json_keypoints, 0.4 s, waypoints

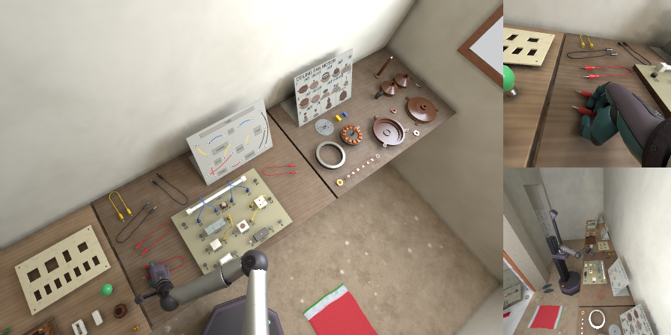R 493 310 -4, 4 43 -90, 100 -9 0, 9, tips 18 30 106, 18 64 108, 6 44 74, -10 40 66, -21 39 60. Base. Camera 355 14 1323, 35 -20 -91, -31 -95 9
{"arm": {"points": [488.3, 257.6, 104.2, 479.2, 311.2, -3.8, 507.6, 308.5, -3.7], "thumb": [17.6, 30.2, 106.1], "index": [17.7, 63.8, 107.6], "middle": [6.3, 43.7, 74.1], "ring": [-9.5, 39.9, 66.0], "little": [-20.9, 38.7, 59.7]}, "base": [0.0, 0.0, 0.000]}

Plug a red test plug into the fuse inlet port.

{"arm": {"points": [488.8, 257.8, 103.1, 483.4, 310.8, -4.9, 503.4, 308.9, -4.9], "thumb": [17.6, 35.2, 106.1], "index": [18.5, 55.1, 107.6], "middle": [6.2, 43.5, 73.5], "ring": [-9.5, 39.8, 66.1], "little": [-20.7, 38.7, 59.7]}, "base": [-0.4, -0.4, 0.000]}
